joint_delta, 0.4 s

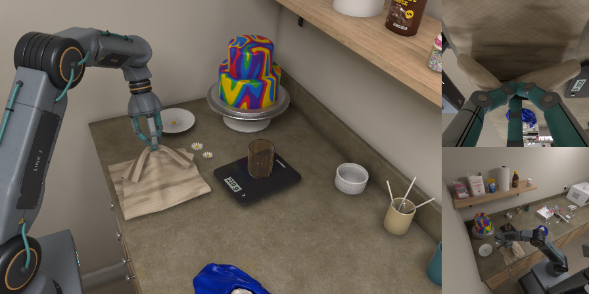R joints -46 38 82 -45 95 53, 447 305 123, 0 -41 -91, 88 -44 20, 0, tips 0 -4 148, 4 5 149, -10 6 147. Torso joints 530. Camera 253 -604 844, 32 71 -62, 92 -40 1

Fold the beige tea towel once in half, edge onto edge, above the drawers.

R500500500500500500540t500529479i466478467m532482473
